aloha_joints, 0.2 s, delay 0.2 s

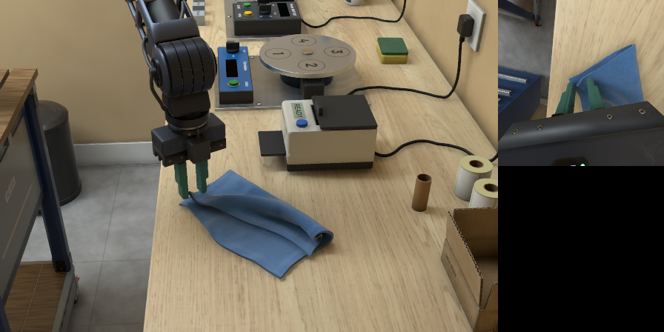R joints 101 54 -51 83 44 64 -7, -402 -713 936, 0 0 -100, 46 -89 0, 23. Camera -1291 -765 1574, 83 -4 -56, -5 -100 -1
[1.759, 0.940, -0.885, 1.444, 0.766, 1.123, -0.114, 0.21]

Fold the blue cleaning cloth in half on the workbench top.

[1.774, 0.912, -0.883, 1.426, 0.745, 1.140, -0.165, 0.26]
